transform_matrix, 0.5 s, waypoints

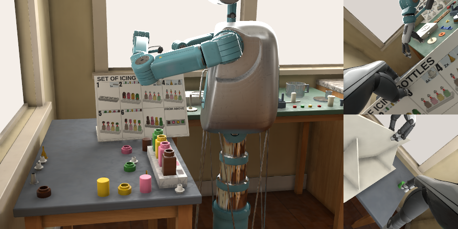R 399 -336 182, 0 0 -100, 87 50 0, 96, tips 15 -12 123, 21 106 124, 4 106 125. L 448 -114 254, 0 1 -100, -42 91 1, 0, tips 15 -35 124, 19 -48 124, 8 -49 123. Base. Camera -32 1660 588, 18 -95 -26, -98 -19 1
right matrix: -0.498 0.867 -0.002 0.399 0.867 0.498 -0.002 -0.336 -0.001 -0.002 -1.000 0.182; gripper: 0.096; thumb: 0.015 -0.012 0.123; index: 0.021 0.106 0.124; middle: 0.004 0.106 0.125
left matrix: -0.906 -0.423 -0.005 0.448 -0.423 0.906 0.008 -0.114 0.001 0.009 -1.000 0.254; gripper: 0.000; thumb: 0.015 -0.035 0.124; index: 0.019 -0.048 0.124; middle: 0.008 -0.049 0.123
base: 0.000 0.000 0.000

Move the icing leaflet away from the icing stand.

right matrix: -0.498 0.867 -0.002 0.400 0.867 0.498 -0.001 -0.336 0.000 -0.002 -1.000 0.182
left matrix: -0.906 -0.424 -0.003 0.455 -0.424 0.906 -0.001 -0.125 0.003 0.001 -1.000 0.245; thumb: 0.017 -0.060 0.114; index: 0.020 -0.034 0.118; middle: 0.005 -0.039 0.116
